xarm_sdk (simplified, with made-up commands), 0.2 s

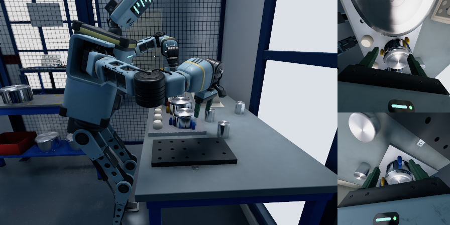R 499 -251 117, -10 22 -97, -74 -67 -8, 80. L 398 100 167, 6 -18 -98, 98 -18 9, 80. Base. Camera 314 -1042 406, 3 94 -34, 100 -4 -1
right.set_servo_cartesian([499.5, -251.0, 117.5, -175.5, 13.4, -46.9])
right.set_gripper_position(618)
left.set_servo_cartesian([398.4, 99.7, 167.4, 174.7, 9.8, 78.9])
left.set_gripper_position(616)
base.move(0.0, 0.0, 0.0)

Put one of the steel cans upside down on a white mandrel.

right.set_servo_cartesian([512.2, -254.2, 115.3, -175.6, 11.2, -40.9])
left.set_servo_cartesian([395.9, 154.0, 173.0, 174.6, 6.5, 72.4])
base.move(0.1, 0.1, 0.0)
